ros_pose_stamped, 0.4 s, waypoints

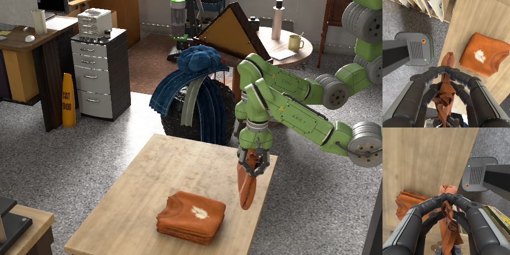R 434 -64 228, 0 6 -100, -100 0 0, 0, tips 19 -4 147, 18 5 147, -18 10 146, -18 -7 143. L 431 90 230, 0 -6 -100, 100 0 1, 0, tips 18 2 147, 18 -7 148, -18 -7 148, -18 11 148. Base. Camera 583 1217 1024, 2 -86 -50, -100 -3 1
right_pose: {position: {x: 0.4339, y: -0.0636, z: 0.2280}, orientation: {x: -0.706, y: 0.707, z: 0.022, w: 0.021}}
right_gripper: {position: 0.0000}
right_thumb: {thumb_x: 0.0188, thumb_y: -0.0042, thumb_z: 0.1469}
right_index: {index_x: 0.0184, index_y: 0.0049, index_z: 0.1474}
right_middle: {middle_x: -0.0184, middle_y: 0.0099, middle_z: 0.1456}
right_ring: {ring_x: -0.0184, ring_y: -0.0068, ring_z: 0.1434}
left_pose: {position: {x: 0.4308, y: 0.0902, z: 0.2298}, orientation: {x: 0.708, y: 0.706, z: -0.020, w: 0.023}}
left_gripper: {position: 0.0000}
left_thumb: {thumb_x: 0.0185, thumb_y: 0.0025, thumb_z: 0.1466}
left_index: {index_x: 0.0184, index_y: -0.0067, index_z: 0.1478}
left_middle: {middle_x: -0.0184, middle_y: -0.0072, middle_z: 0.1476}
left_ring: {ring_x: -0.0184, ring_y: 0.0110, ring_z: 0.1479}
base: {forward: 0.0000, left: 0.0000, turn_left: 0.000}

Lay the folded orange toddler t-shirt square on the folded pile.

right_pose: {position: {x: 0.4346, y: -0.0628, z: 0.2278}, orientation: {x: -0.706, y: 0.707, z: 0.022, w: 0.020}}
right_thumb: {thumb_x: 0.0187, thumb_y: 0.0233, thumb_z: 0.1292}
right_index: {index_x: 0.0184, index_y: -0.0346, index_z: 0.1187}
right_middle: {middle_x: -0.0184, middle_y: -0.0240, middle_z: 0.1238}
right_ring: {ring_x: -0.0184, ring_y: 0.0228, ring_z: 0.1244}
left_pose: {position: {x: 0.4314, y: 0.0912, z: 0.2295}, orientation: {x: 0.708, y: 0.705, z: -0.020, w: 0.023}}
left_thumb: {thumb_x: 0.0185, thumb_y: -0.0248, thumb_z: 0.1285}
left_index: {index_x: 0.0184, index_y: 0.0333, index_z: 0.1190}
left_middle: {middle_x: -0.0184, middle_y: 0.0327, middle_z: 0.1193}
left_ring: {ring_x: -0.0184, ring_y: -0.0296, ring_z: 0.1197}
base: {forward: 0.0043, left: 0.0127, turn_left: -0.021}
